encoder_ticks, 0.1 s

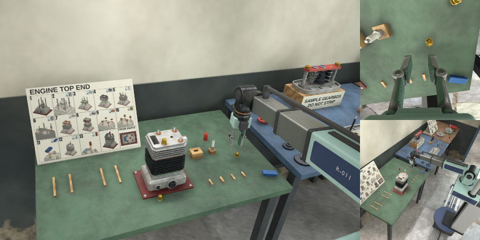R joints 5 81 133 133 0 -81 7, 764 -56 86, -1 1 -100, -20 -98 -1, 30. Torso joints 698. Base. Camera -109 606 850, 77 -35 -54, -36 -93 8
2100,2969,133,133,2052,1124,2125,30,698,0,0,2048

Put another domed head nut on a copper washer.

2121,2938,139,139,2047,1161,2031,30,698,0,0,2048
